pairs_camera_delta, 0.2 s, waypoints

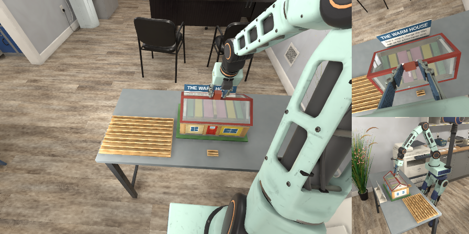R 188 -105 750, 2 32 95, 100 5 -4, 50. Base. Camera 729, 0 -63 -78

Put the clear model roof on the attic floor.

position x=+0 y=-5 z=-16 | base forward=+0 left=+0 turn_left=+0.0
